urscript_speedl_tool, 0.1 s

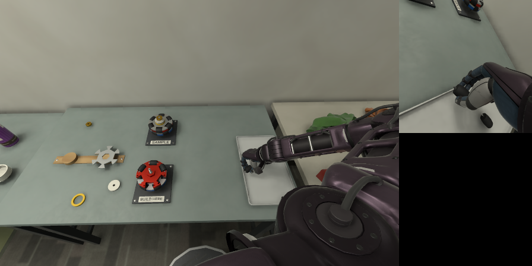R 200 629 338, 10 98 -16, -54 19 82, 18, tips 13 23 105, 20 53 106, 5 54 105, -8 35 48, -18 35 43. Base. Head -31 50. Camera 690, 0 77 64, 100 0 0

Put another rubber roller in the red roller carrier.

speedl(in_tool([0.167, 0.142, -0.070, -0.34, 0.10, -0.24]), a=5)
rq_move(244)
set_thumb([0.000, 0.000, 0.000])
set_index([0.000, 0.000, 0.000])
set_middle([0.000, 0.000, 0.000])
set_ring([0.000, 0.000, 0.000])
set_little([0.000, 0.000, 0.000])
set_base([0.000, 0.000, 0.00])
set_head([0.00, 0.00])
